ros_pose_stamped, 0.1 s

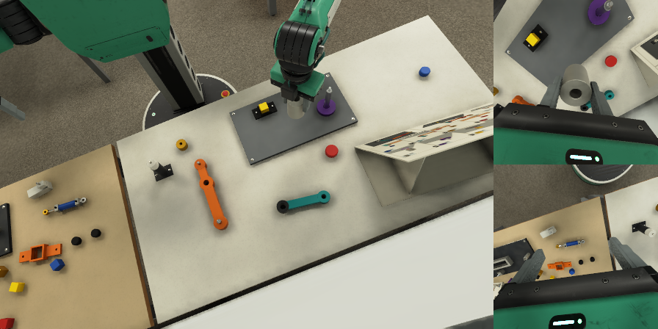R 399 -290 320, 0 0 -100, 0 100 0, 110. L 508 430 210, 0 -1 -100, 71 71 0, 46. Camera 899 310 891, -36 -5 -93, 23 96 -14
right_pose: {position: {x: 0.3988, y: -0.2905, z: 0.3205}, orientation: {x: 0.000, y: -1.000, z: 0.000, w: 0.001}}
right_gripper: {position: 0.1100}
left_pose: {position: {x: 0.5083, y: 0.4302, z: 0.2104}, orientation: {x: 0.384, y: 0.923, z: -0.003, w: 0.003}}
left_gripper: {position: 0.0456}

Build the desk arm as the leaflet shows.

right_pose: {position: {x: 0.3988, y: -0.2906, z: 0.3204}, orientation: {x: 0.000, y: -1.000, z: 0.000, w: 0.001}}
left_pose: {position: {x: 0.4888, y: 0.4717, z: 0.2123}, orientation: {x: 0.384, y: 0.924, z: -0.001, w: 0.001}}
left_gripper: {position: 0.0356}
